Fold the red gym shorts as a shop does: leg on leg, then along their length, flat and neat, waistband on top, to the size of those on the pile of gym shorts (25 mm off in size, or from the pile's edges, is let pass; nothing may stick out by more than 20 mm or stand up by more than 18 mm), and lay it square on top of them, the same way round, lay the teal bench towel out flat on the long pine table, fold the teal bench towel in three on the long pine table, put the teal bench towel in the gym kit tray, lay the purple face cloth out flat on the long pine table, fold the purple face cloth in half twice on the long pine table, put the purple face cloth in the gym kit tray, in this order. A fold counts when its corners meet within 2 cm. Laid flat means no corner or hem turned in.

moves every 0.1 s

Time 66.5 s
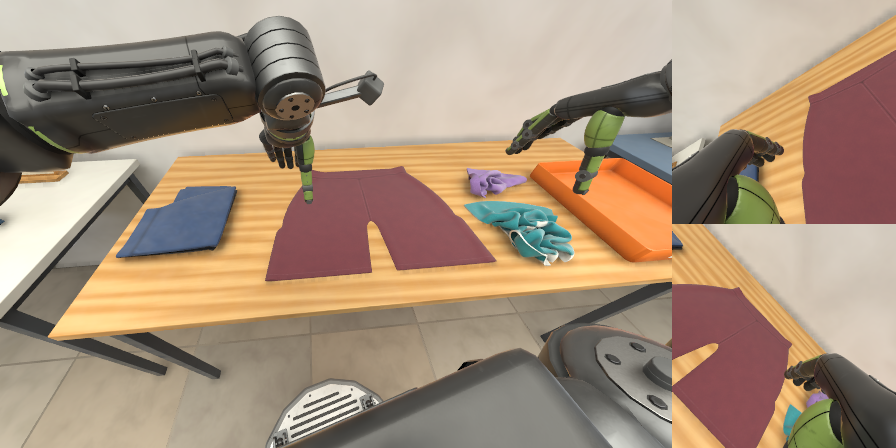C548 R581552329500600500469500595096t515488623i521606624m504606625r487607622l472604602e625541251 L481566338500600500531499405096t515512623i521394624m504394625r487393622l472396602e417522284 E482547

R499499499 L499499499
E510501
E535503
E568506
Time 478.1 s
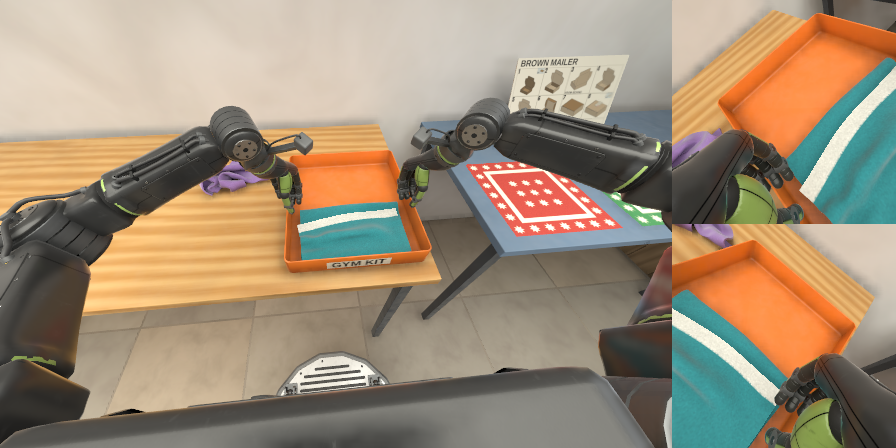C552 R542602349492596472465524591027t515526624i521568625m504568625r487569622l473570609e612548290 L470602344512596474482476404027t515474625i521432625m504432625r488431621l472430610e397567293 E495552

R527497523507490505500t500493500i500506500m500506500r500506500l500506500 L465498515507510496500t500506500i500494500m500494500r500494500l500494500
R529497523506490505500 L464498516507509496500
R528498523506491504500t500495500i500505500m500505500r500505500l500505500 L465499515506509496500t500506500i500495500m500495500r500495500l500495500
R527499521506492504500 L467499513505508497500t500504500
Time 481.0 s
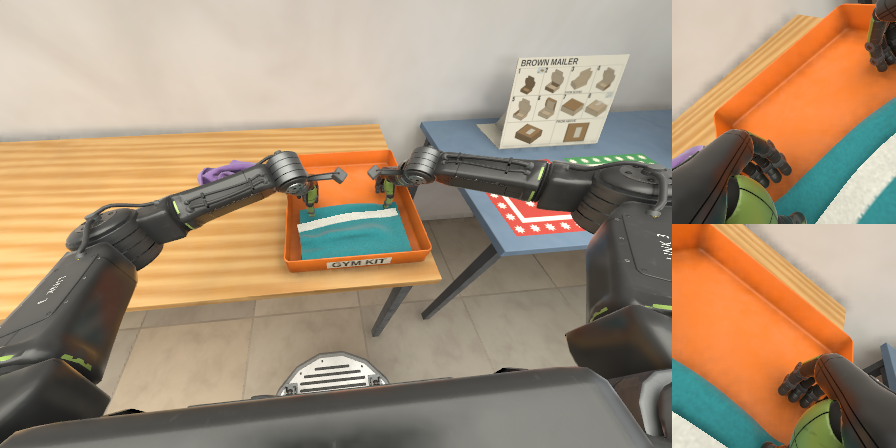C552 R531626372494600499483500599052t515514624i521580625m504580625r487581622l472582610e599558303 L482621359507600495498495400039t515481625i521426625m504426625r487425621l472423610e410576298 E495552

R500499489
R500499487
R500499488 L500499499
R500499490 L500500499
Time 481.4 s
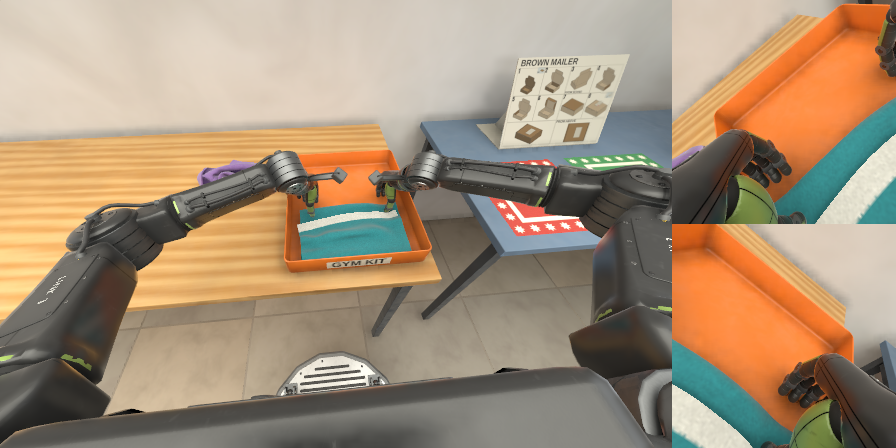C552 R532626368493600499483500598051t515514624i521580625m504580625r487581622l472582610e601558301 L482621359507600495498495400039t515481625i521426625m504426625r487425621l472423610e410576298 E495552

R500499491t500499501
R500500492 L499501499
R500500494
R500499495t499498500 L499500499
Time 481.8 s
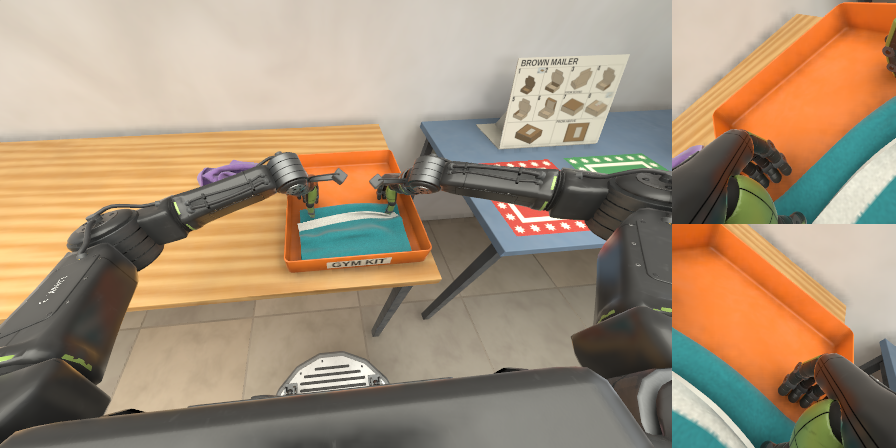C552 R532626365493600499483500599051t516515625i521580625m504580625r487581622l472582610e602558300 L482622359507600495498495400039t515481625i521426625m504426625r487425621l472423610e410577298 E495552

R499499496t499499500 L499500499
R499498498499500500500t499498500 L499501499
R499497499498500500500t500500499i500499500r500496500l500496500 L500502499
R500494501497500500500t500505499i500497500m500498500r500494500l500494500 L500502499
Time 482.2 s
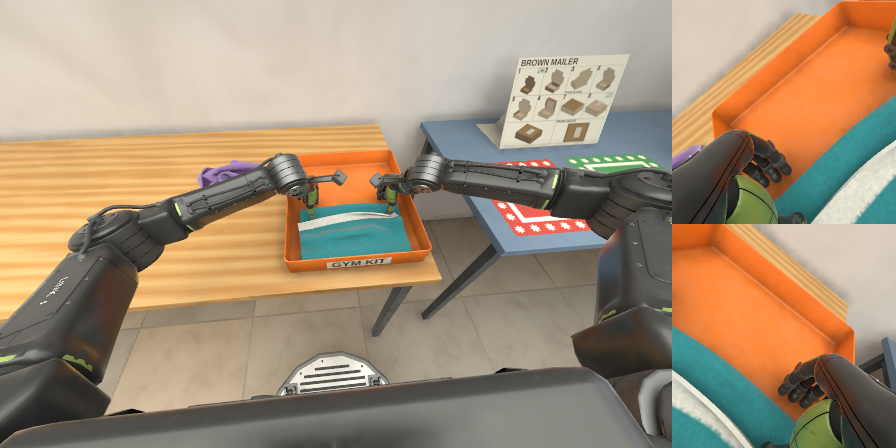C552 R532626365493600497483502599050t515514624i521579626m504580625r487579622l472580610e602558300 L482623359507600495498495400039t515481625i521426625m504426625r487425621l472423610e410577298 E495552

R499493502497500499500t500503500m500497500r500497500l500498500 L500502499
R499495502498500499500t500506500i500497500m500498500r500496500l500497500 L499502499
R499498501499500500500t500501500i500497500m500497500r500499500l500500499 L499502499
R500500501t500505500i500497500r500496500l500495500 L499502499
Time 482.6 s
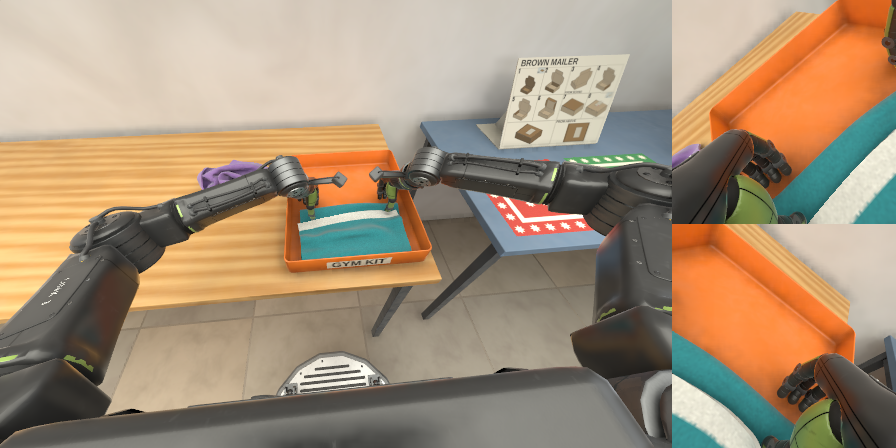C552 R532625366494600494483505598042t515519624i521576626m504577625r487575622l472577609e601557301 L482624359507600495498495400039t515481625i521426625m504426625r487425621l472423610e410578297 E495552

R500501501t500499500i500499500m500499500r500500499l500499500 L500502499
Rm500499500r500501500l500501500
hold
R499499499 L499499499
hold
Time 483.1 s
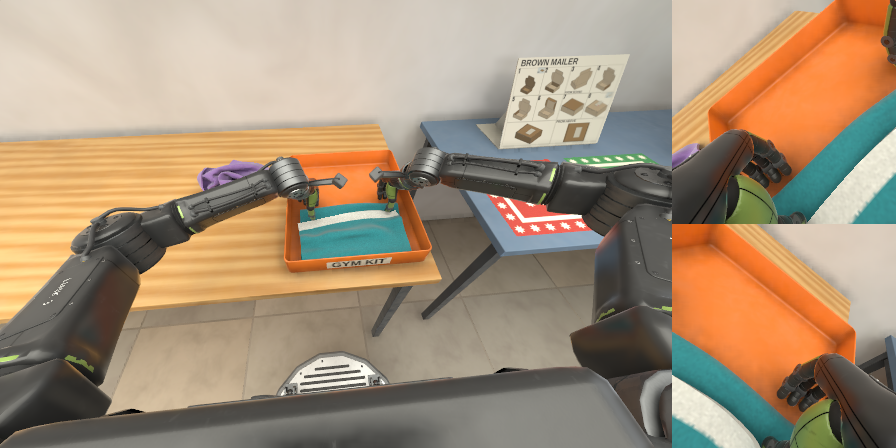C552 R532625366494600494483505598042t515519624i521575626m504575625r487575622l472577609e601557301 L482625359507600495498495400039t515481625i521426625m504426625r487425621l472423610e410578297 E495552

hold
R500501499 L499501499
R500503499 L499504500
R499504499 L498506500
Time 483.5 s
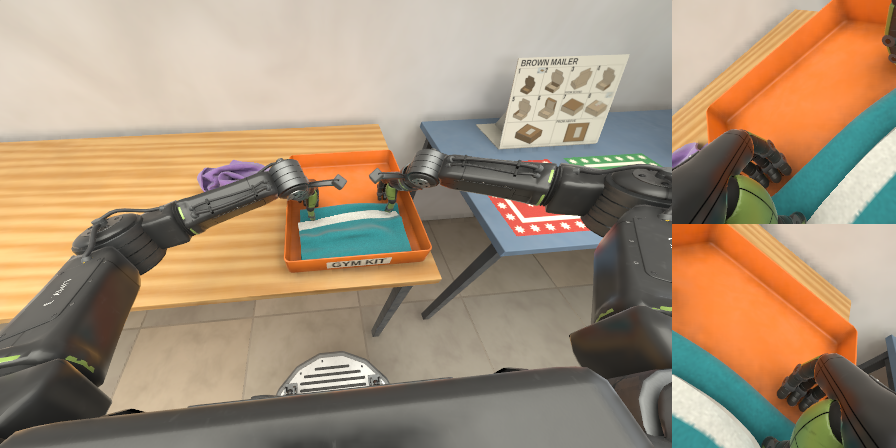C552 R532626366494600494483505598042t515519624i521575626m504575625r487575622l472577609e601558301 L482626359507600495498495400040t515481625i521426625m504426625r487425621l472423610e410579297 E495552

R499504499 L499505500
L499503500
hold
Lt500499500
hold
Rt500501500i500499500r500496500l500496500 Lt500498500r500505500l501505500
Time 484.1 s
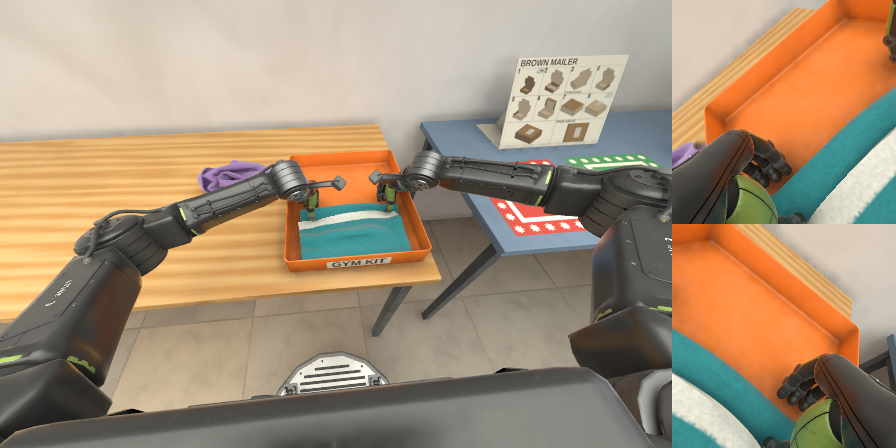C552 R532627366494600494483505598042t515519624i521575626m504575625r487575622l472577609e601558301 L482627359507600495498495400040t515481625i521426625m504426625r487425621l472423610e411579297 E495552

R499500498499500500500t500505500i500497500m500499500r500494500l500494500 L499501498500500500500t500494499i500503500m500502500r500506500l501506500
Rt500503500i500496500m500496500r500497500l500497500 L499501498499500500500t500495500i500504500m500504500r500503500l500503500
R500500498499500499500t501505500m500498500r500497500l500497500 L499501498498500500500t500493499i500503500m500502500r500503500l500503500
R500500498499500499500t500503500i500497500m500496500r500499500l500499500 Lt500496500i500503500m500504500r500501500l500501500
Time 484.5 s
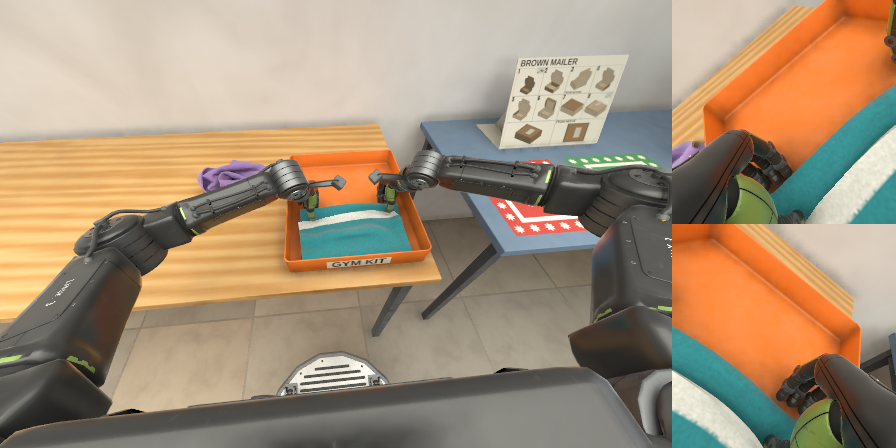C552 R532627366494600492483507598036t515521624i521571626m504573625r487571622l472573609e601558301 L482627359507599493498493400034t515478624i521429625m504429625r488430621l472428610e411579298 E495552

R500501498498500500500t500504500i500497500m500499500r500496500l500496500 L499501498499500500500t500494499i500503499m500502499r500505500l500505500
R499500498498500500500t501510498i500494499m500497499r500496500l500496500 L499501498499500500500t500496500i500504500m500504500r500502500l500502500
R499500498t500503500i500498500m500499500r500496500l500496500 L499500498498499500500i500502500m500501500r500504500l500504500
R500500498499500499500t501510498i500495499m500497500r500497500l500497500 Lt501489498i500504500m500502500
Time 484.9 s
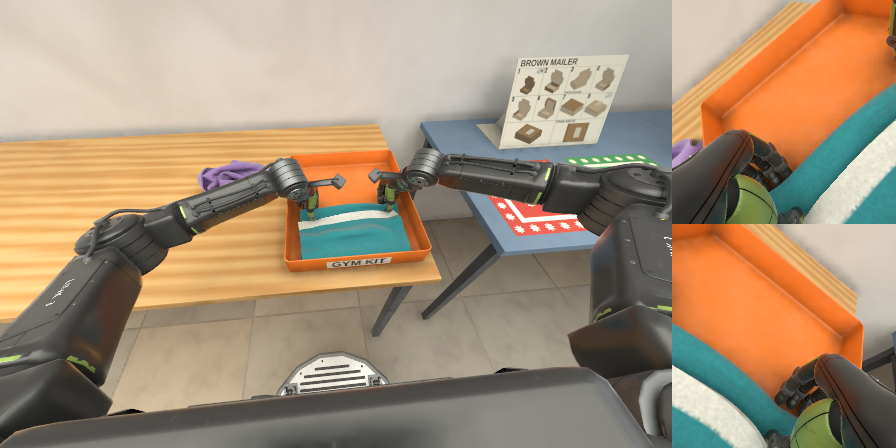C552 R532627365495599490483509598027t515527624i521567625m504570625r487566622l472568609e600558302 L481627358507599490498490400028t515475624i521433625m504432625r488434621l472432610e411579298 E495552

R500500498498500499500t501515496i500492498m500495499r500498500 L500501498499500500500t501481495i500509498m500505499r500504500l500504499
Rt501518495i500490498m500494499r500498500l501498500 L500500498499500500500t502480494i500510497m500506498
R500500498499500500500i500492498m500495499r500498500l501497500 L499500498498500500500t501484495i499508498m500506499r500503500l500503500
R500499498498500500500t501510497i500494498m500496499r500497500l500497500 Lt501489497i499506499m500504499r500503500l500502500
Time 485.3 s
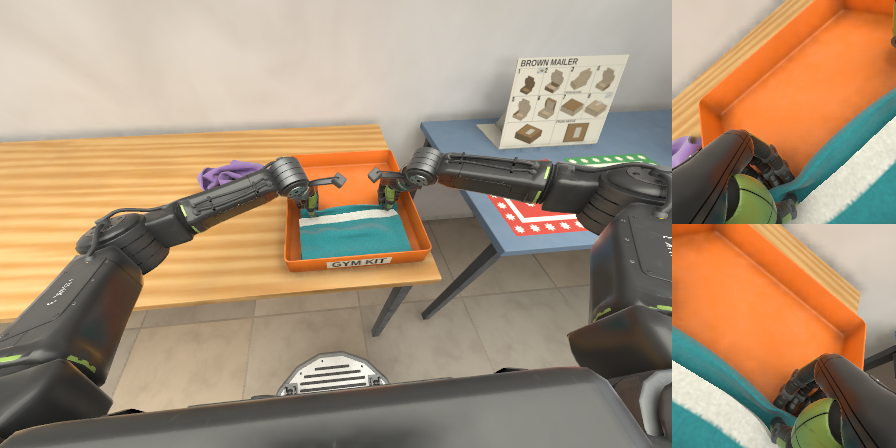C552 R532628365495599487483512598009t516539621i521560624m504565624r487564622l473566609e600558302 L481627358507599488498488401009t516461621i521439624m504437624r488438621l472436609e411579298 E495552

R500499498t501508498i500494499m500496500r500496500l500497500 L500500498499500500500t501492498l500502500
R499500498499500500500l500497500 L500499498498500500500t501491497i500507498m500505498r500503500l500503500
R499500498499500500500t500507498i500494499m500497500r500497500e499496501 Lt501491497i500508498
R499500497498500500500t500509497i500492498m500497499r500497500l500497500 L500500497498500500500m500506499r500502500l500502500
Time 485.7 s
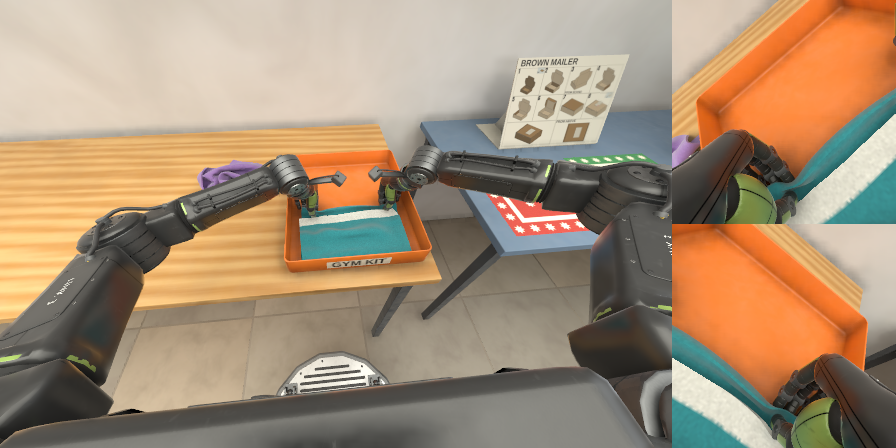C552 R532628364495599485483514598005t517541621i521559624m504562624r487560622l473562609e600557302 L482627357507599486498486401005t516459621i521439625m504439624r488441621l472439609e412579298 E495552

R499500497498500499500m500497499r500497500l500497500 L499500497
R499500497498500499500t500509497m500496499 L499500498498500500500t500491497i500509497r500502500l500502500
R499500496498500500500i499491497r500498500 L499500498i500510497m500504499
R499500497498500500500t500510496l500499500 L499500497499500500500r500502500l500502500
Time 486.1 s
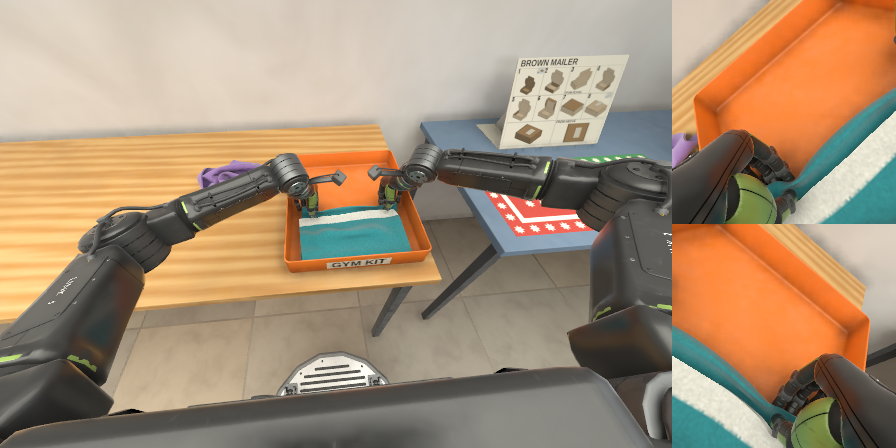C552 R532627363496598482483517597004t517541621i521559625m504560624r487557622l473559609e599556302 L481628357507598483498483401003t517458621i521439625m504440624r488443621l472441609e412579298 E495552

R499500497498500500500r500498500l500499500 L499500497498500500500t500491497
Rm500497499 Li499510497m500504499l500501500
R500500498499500500500l500499500 L500500499t500490497r500501500
Ri500490497 Li499511497m500505499l500501500
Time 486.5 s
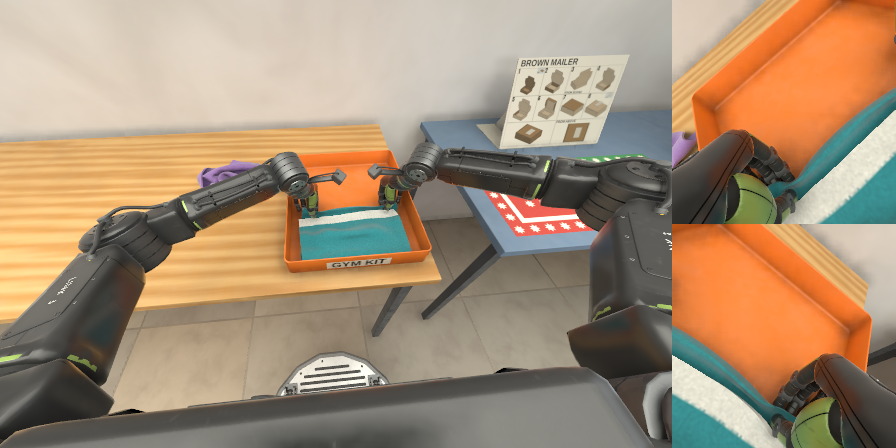C552 R532627363496598481483518597004t516541621i521559625m504560624r487555622l472558609e599556302 L482627356507598481499481402003t516458621i521440625m504441625r488444621l472442609e412578298 E495552

Rm501496499 Lr500501500l500501500
Rt501511496 Lt501489496i500512496r500502500l500502500
Lm501505498
Ri499490497l500499500 L499500498
Rr500499500
Rm500496499
R499499498t500512496 L500499498m500506498
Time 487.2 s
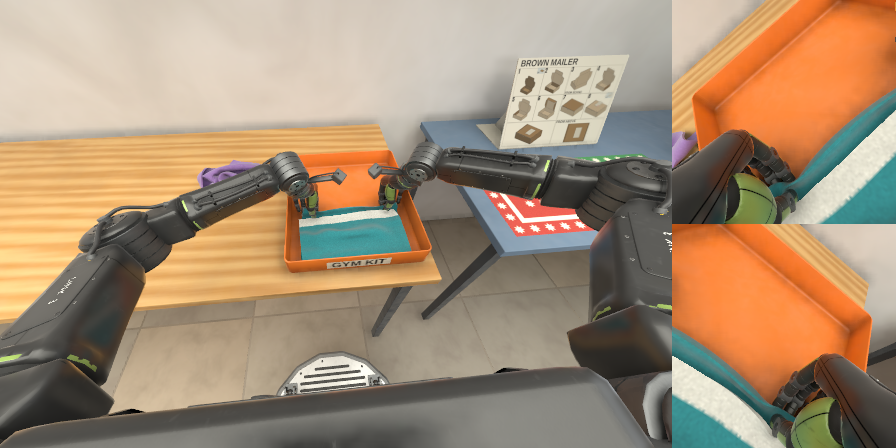C552 R533627363496598481483519597003t517541622i521559625m504559625r487555622l472557609e599556302 L481627356507598481499481402002t517458622i521440626m505441625r488446622l472444609e412578298 E495552

R499493498501499500500i499489497 L500492498501500500500
R499485497502499500500i499489496l500499500 L500484498502499500500i499512496
R500478497503499500500t500513495i499488496m500495498r500499500 L500478498503499500500t500488496r500501500l500501500
R499474497503499501500r500498500l500498500 L500475499504499500500
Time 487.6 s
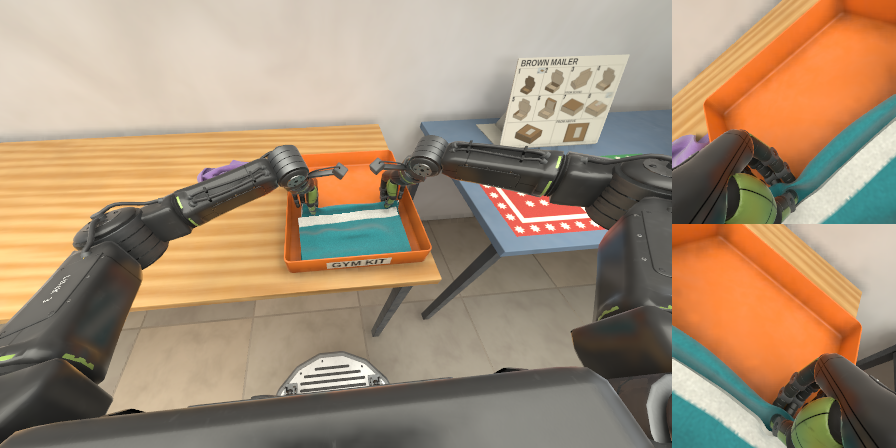C552 R533621362496599484482515597003t516541622i520559626m504559625r487554622l472556609e601554301 L482621356507599484499484401002t517458622i521440626m504442625r488447622l472445609e412576299 E495552

R499473497503498501500i500488496 L499473498504498500500t500487495e497487503
R499472497504498501500 L499472498504498500500i499513496r500501500
R499470496504498500500 L500470497504499500500
R499469496505499500500 L501469497504499500500m500506497
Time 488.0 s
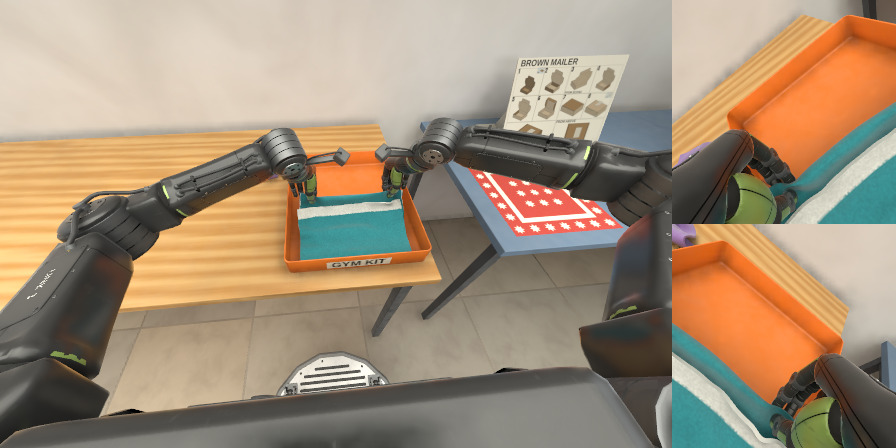C552 R533609362496599489479510597002t517541622i521559626m504558625r487553622l472555609e603550299 L482609355507599491502491400002t516458622i521440626m504442625r488448622l472445609e410571300 E495552

R499467495506500501500e507487493 L500467496506499500500t501487495m500507497l501501500
R500467493507500502500 L500466494508500500500i500513495
R500466491508500502500m500495498 L499465492509501500500
R500465489509501502500 L499465492509501500500
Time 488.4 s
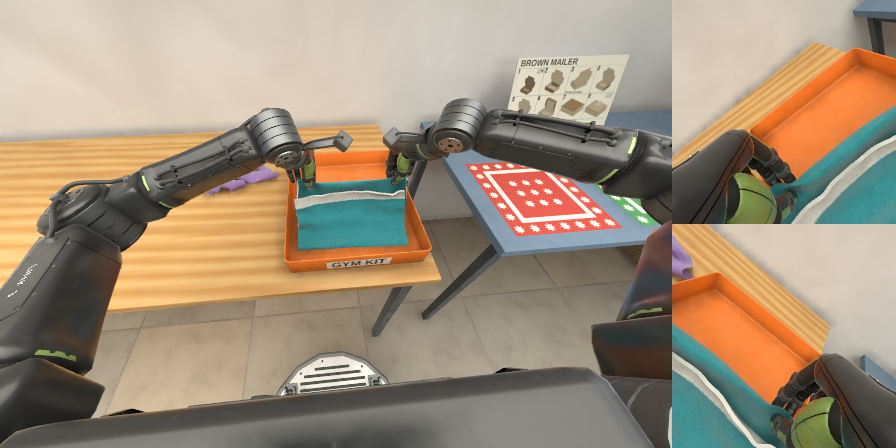C552 R533595359493600501479498598002t517542622i521559626m504558625r487553622l472555609e608546295 L482595354507600503502502400002t517458622i521440626m504442626r488448622l473446609e408566300 E495552

R500464489509501502500 L500465491509501500500e494484500
R500464489509501502500 L500464490510501500500e497481501
R499464489509500501500i499487495 L500463491510501500500
R499464490509500501500e506490491 L499463492509501500500
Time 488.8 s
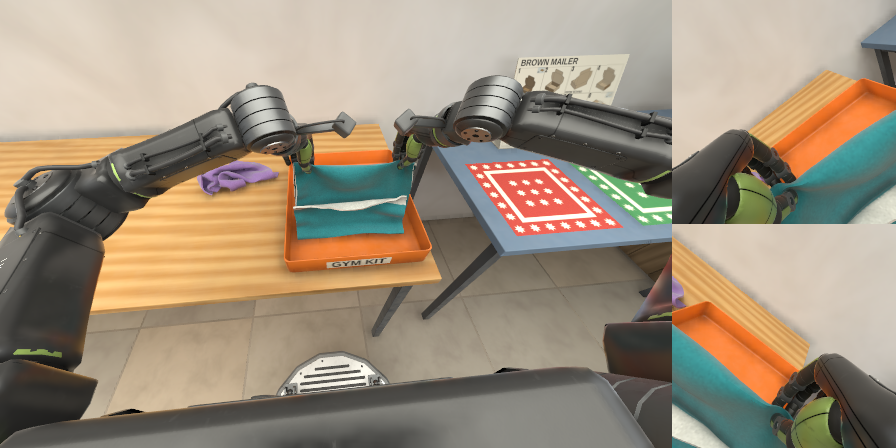C552 R533579356490598515480484597002t517542622i521559626m504559625r487553622l472555609e612542290 L482579351507598517500517401002t517458622i522440626m504442626r488448622l473446609e406559300 E495552

R499462492510501502500e506490491 L499463493509500500500
R500463494510501502500e504490492 L499463495510500500500
R500464496509500502500 L500463496510501500500
R499463497509500502500 L499463497510500500500
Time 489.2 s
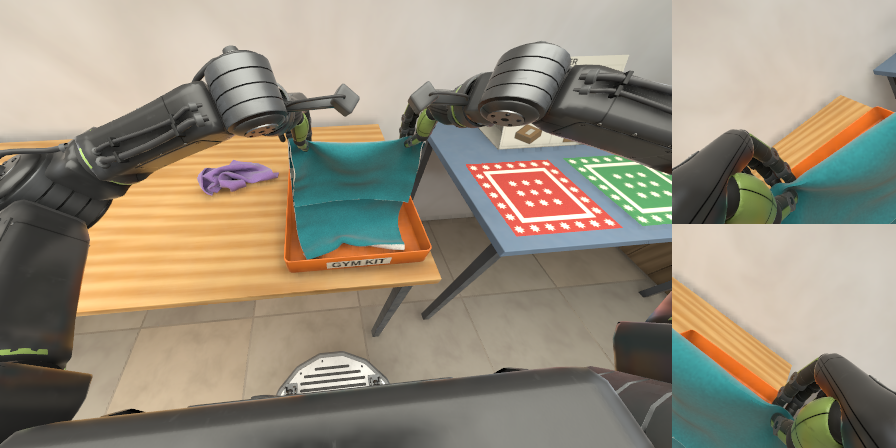C552 R533564354487595529482469594002t517542622i521559626m504559625r487553622l472555609e614538286 L482564350507595531500531405002t517458622i522440626m504442626r488448622l473446609e406552300 E495552

R499465497510500501500 L499464497510500500500
R499465498510500501500 L499465497510500500500
R499465498509500502500 L499466497510500500500
R499466497509500502500 L499467497509500500500
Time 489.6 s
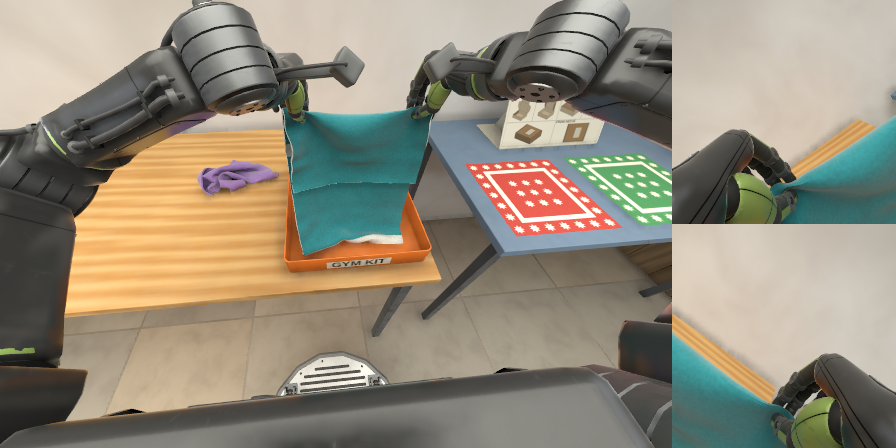C552 R533549354485590542483456588002t517543622i521560626m504559625r487553622l472555609e615536284 L482549350507589544500544410002t517458622i522440626m504442626r488448622l473446609e406546300 E495552

R499468497509500501500 L499468498509500500500
R499469498509500501500e501492496 L499469498509500500500e500484498
R499470498509500502500 L499470498508500500500
R500472497508500502500 L499472497508500500500
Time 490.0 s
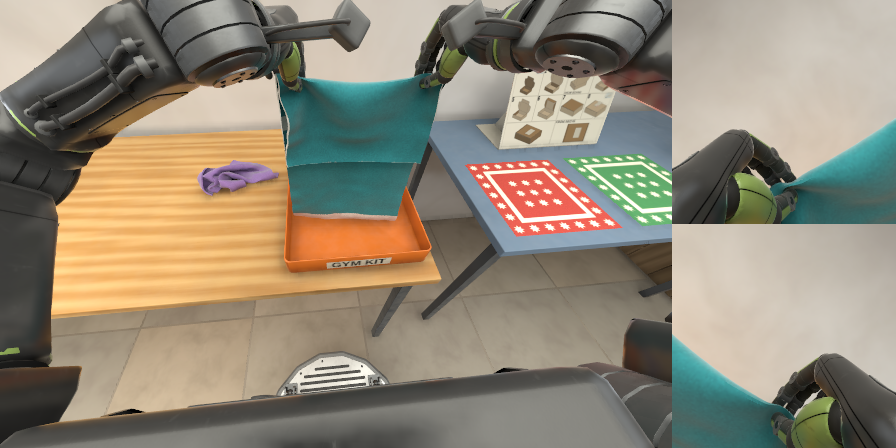C552 R533536354483583553485445582001t517543622i521560626m504559625r487553622l472555609e615533283 L482536350507583555500555416002t517458622i522440626m504442626r488448622l473446609e407539300 E495552

R499474497507500501500 L499474497508500500500
R499475498507500501500 L499475498507500500500
R499477499506500501500 L499478498506500500500
R499481499505500501500 L499481498505500500500
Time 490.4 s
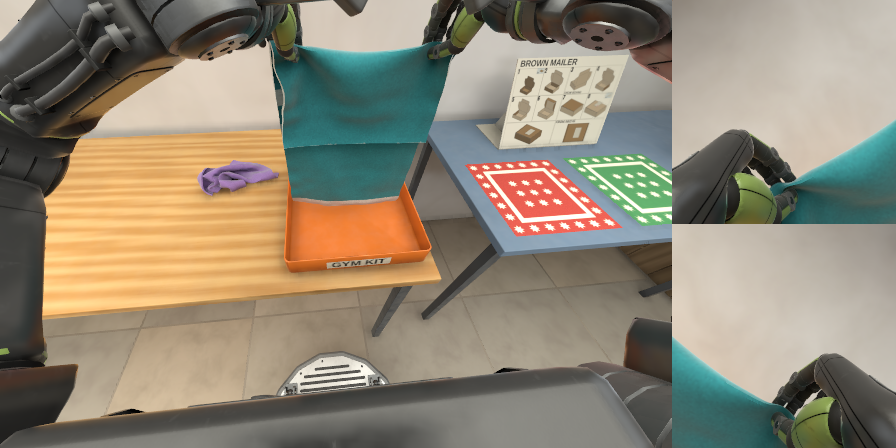C552 R533526354482578560486437577001t517543621i521560626m504559625r487553622l472555609e615532283 L482526350507578563499563422002t517457622i522440626m504442626r488448622l473446609e407535299 E495552

R499488498 L499488498504500500500
R499495498502500500500
hold
hold
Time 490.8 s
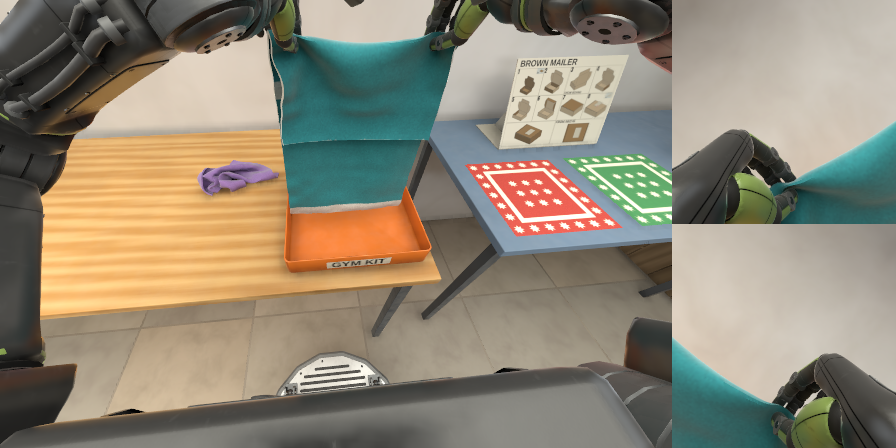C552 R533525354481576562486435575001t517543621i521560626m504559625r487553622l472555609e615531282 L482524350507576565499565424002t517457622i522440626m504442626r488448622l473446609e407534299 E495552

hold
hold
L498499498
hold
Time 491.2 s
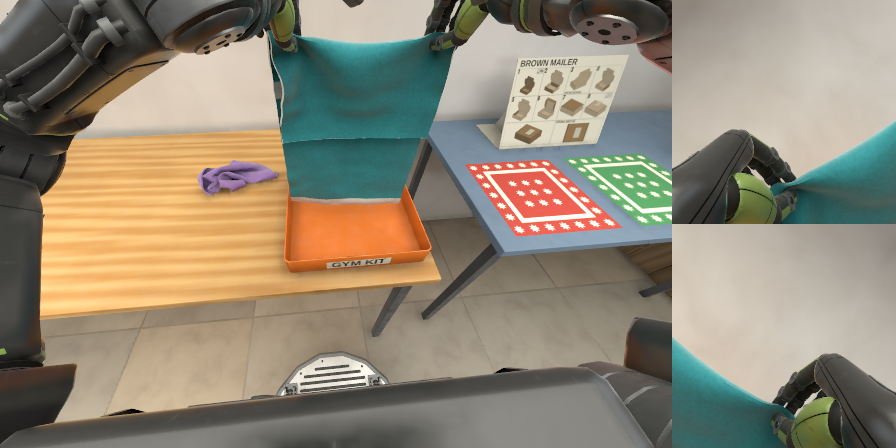C552 R533525354481576562486435575001t517543621i521560626m504559625r487553622l472555609e615531282 L482524349507576564499565424002t517457622i522440626m504442626r488448622l473446609e407534299 E495552

hold
hold
hold
hold
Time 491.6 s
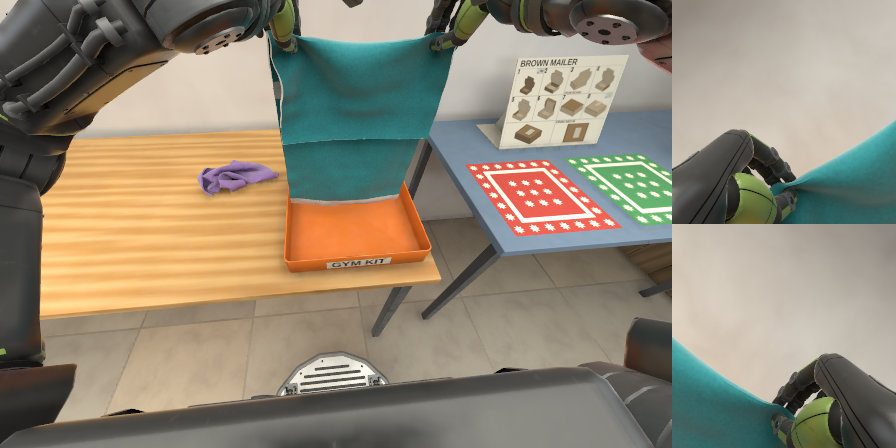C552 R533525354481576562486435575001t517543621i521560626m504559625r487553622l472555609e615531282 L482524349507576564499565424002t517457622i522440626m504442626r488448622l473446609e407534299 E495552

hold
hold
hold
hold
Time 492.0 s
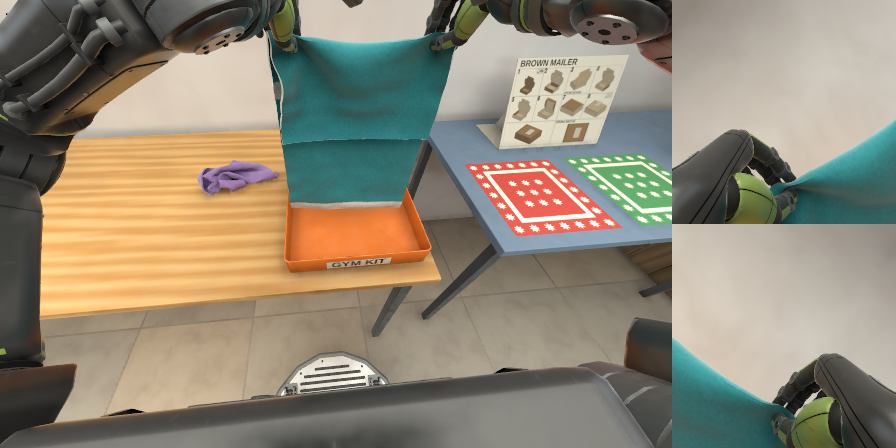C552 R533525354481576562486435575001t517543621i521560626m504559625r487553622l472555609e615531282 L482524349507576564499565424002t517457622i522440626m504442626r488448622l473446609e407534299 E495552

hold
hold
hold
hold
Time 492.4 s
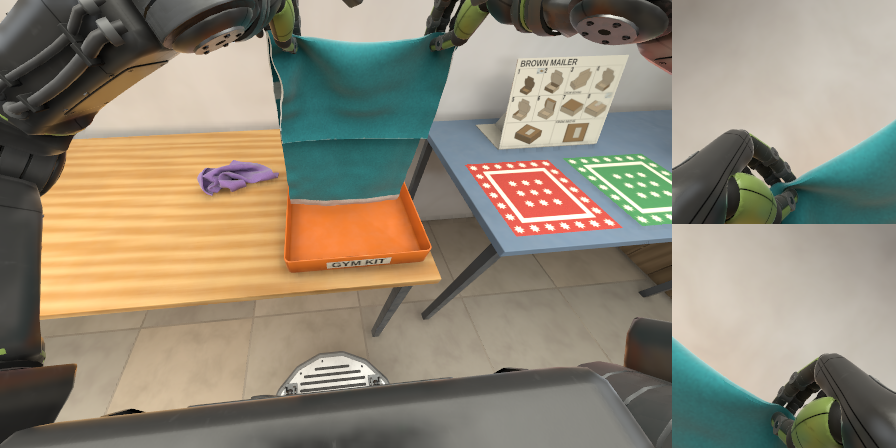C552 R533525354481576562486435575001t517543621i521560626m504559625r487553622l472555609e615531282 L482524349507576564499565424002t517457622i522440626m504442626r488448622l473446609e407534299 E495552

hold
hold
hold
hold
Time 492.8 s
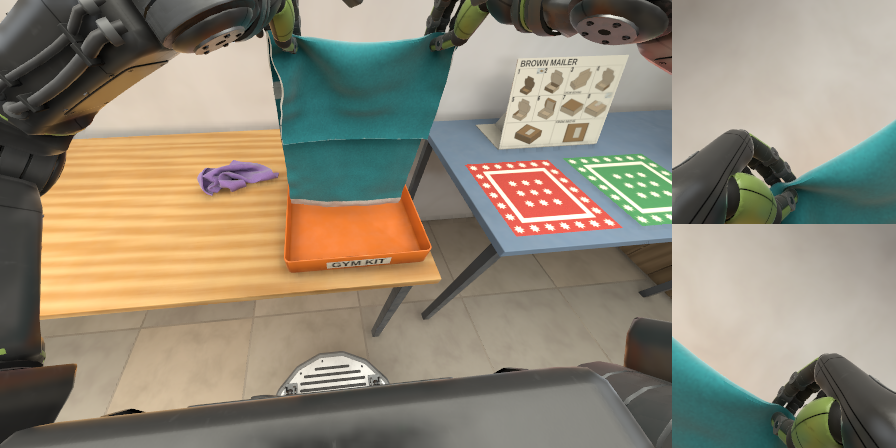C552 R533525354481576562486435575001t517543621i521560626m504559625r487553622l472555609e615531282 L482524349507576564499565424002t517457622i522440626m504442626r488448622l473446609e407534299 E495552

hold
hold
hold
hold
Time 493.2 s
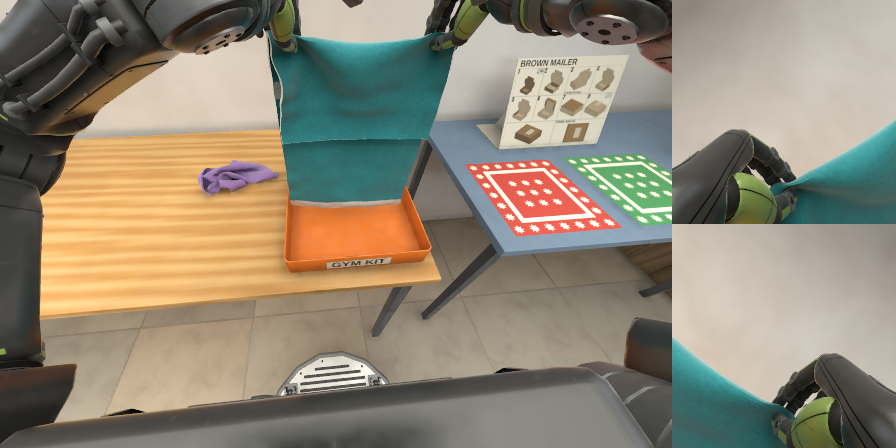C552 R533525354481576562486435575001t517543621i521560626m504559625r487553622l472555609e615531282 L482524349507576564499565424002t517457622i522440626m504442626r488448622l473446609e407534299 E495552

hold
hold
hold
hold
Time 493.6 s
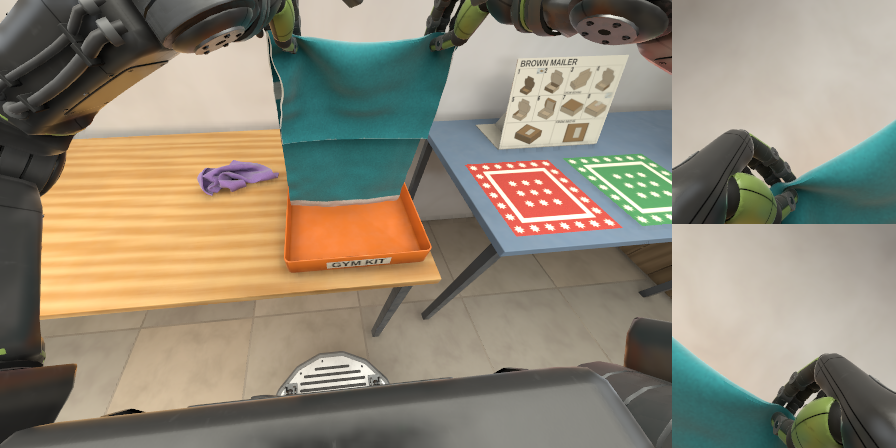C552 R533525354481576562486435575001t517543621i521560626m504559625r487553622l472555609e615531282 L482524349507576564499565424002t517457622i522440626m504442626r488448622l473446609e407534299 E495552

hold
hold
hold
hold
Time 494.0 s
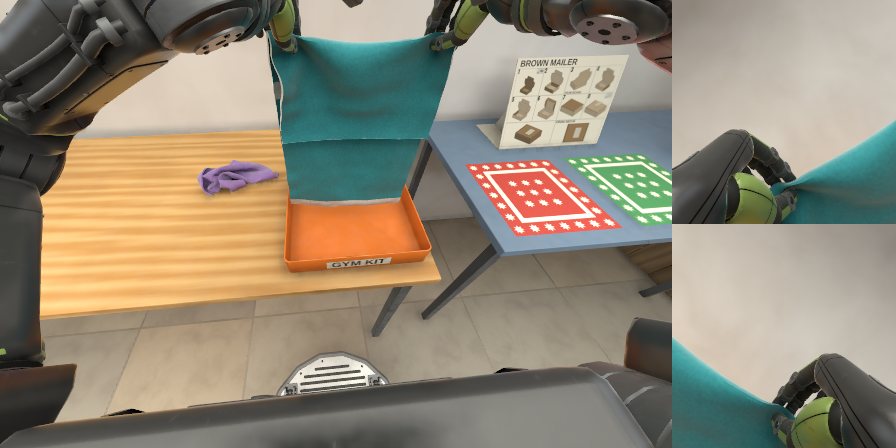C552 R533525354481576562486435575001t517543621i521560626m504559625r487553622l472555609e615531282 L482524349507576564499565424002t517457622i522440626m504442626r488448622l473446609e407534299 E495552

hold
hold
hold
hold
hold
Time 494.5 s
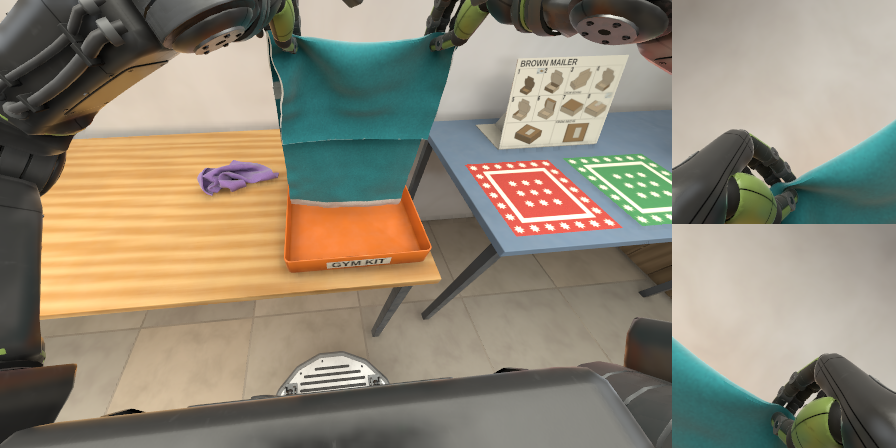C552 R533525354481576562486435575001t517543621i521560626m504559625r487553622l472555609e615531282 L482524349507576564499565424002t517457622i522440626m504442626r488448622l473446609e407534299 E495552

hold
hold
hold
hold
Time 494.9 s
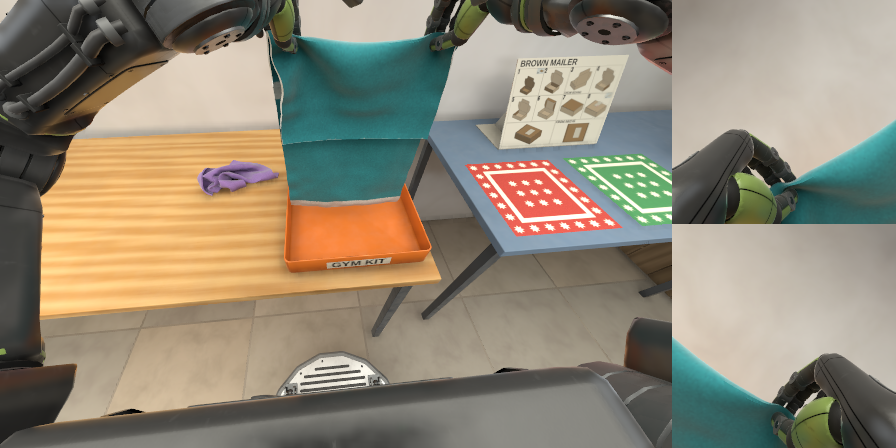C552 R533525354481576562486435575001t517543621i521560626m504559625r487553622l472555609e615531282 L482524349507576564499565424002t517457622i522440626m504442626r488448622l473446609e407534299 E495552

hold
hold
hold
hold
hold
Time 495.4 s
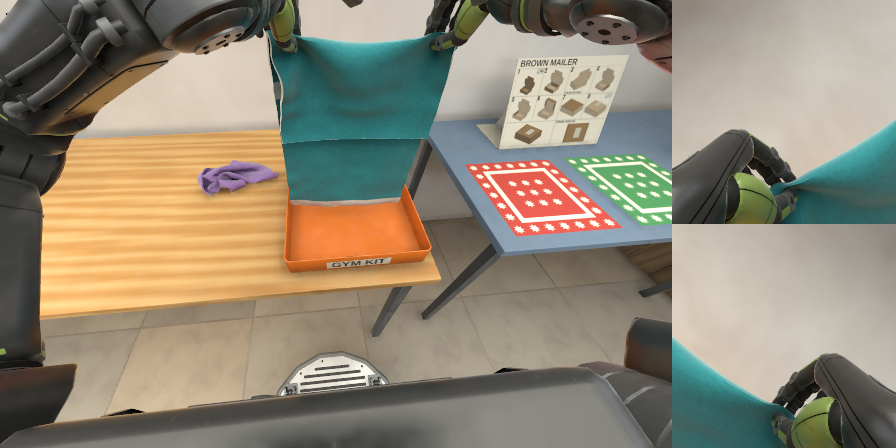C552 R533525354481576562486435575001t517543621i521560626m504559625r487553622l472555609e615531282 L482524349507576564499565424002t517457622i522440626m504442626r488448622l473446609e407534299 E495552

hold
hold
hold
B499502500
B498506500
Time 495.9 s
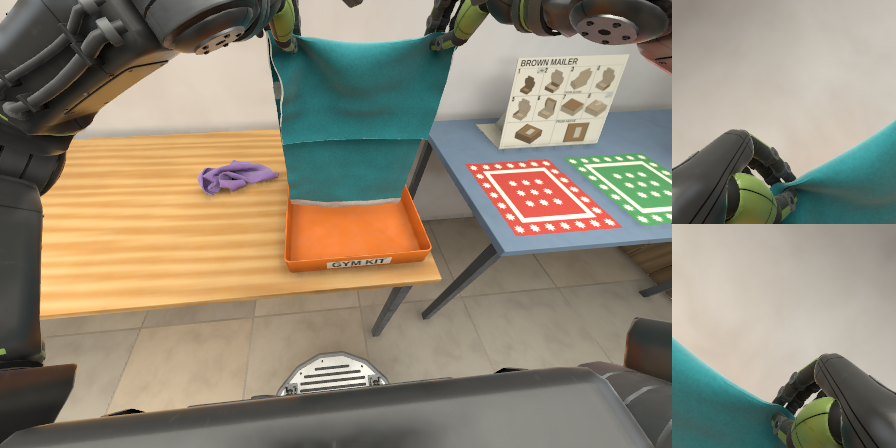C552 R533525354481576562486436575001t517543621i521560626m504559625r487553622l472555609e614531282 L482525349507576564499565424002t517457622i522440626m504442626r488448622l473446609e407534299 E495552

B495513500
L496499498500500499500 B492520500
L495499497 B490526500
B488532500
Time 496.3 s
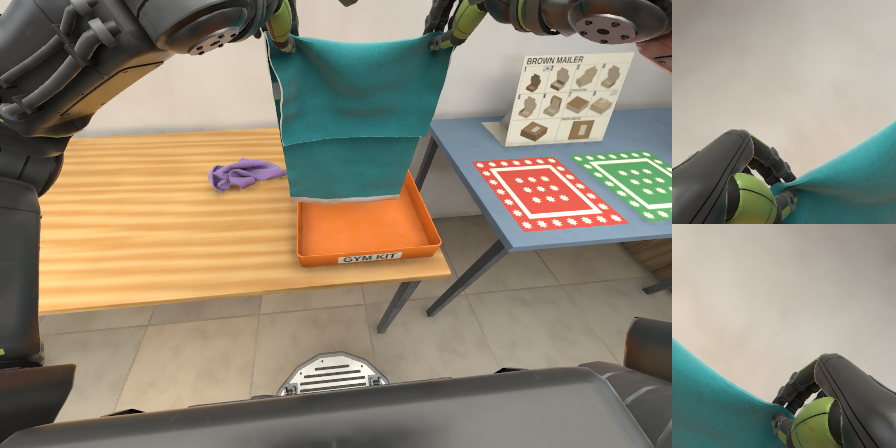C552 R532525354481576562486435575001t517543621i521560626m504559625r487553622l472555609e615531283 L481525349507576564500564424002t517457622i522440626m504442626r488448622l473446609e408535299 E495552

B486537500
B484543499
B482548499
B479552500
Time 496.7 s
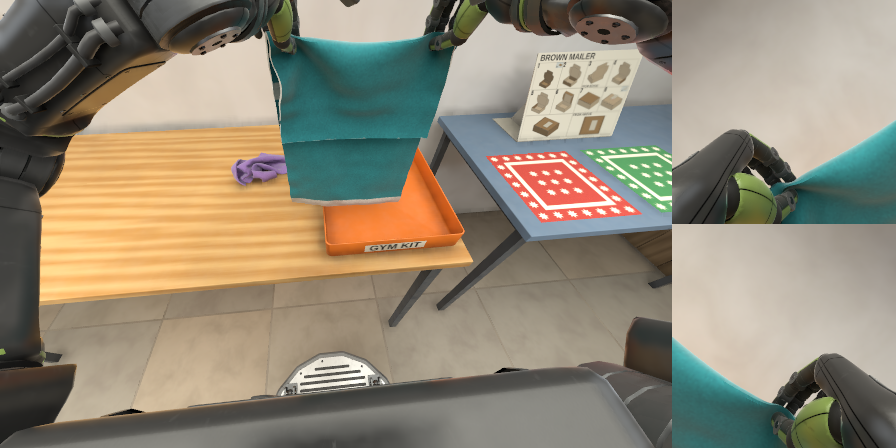C552 R533525354481576562486436575001t517543621i521560626m504559625r487553622l472555609e616531284 L482525349507576564500564423002t517457622i522440626m504442626r488448622l473446609e409535300 E495552

B478556500
B477560500
B476563499
B475565499
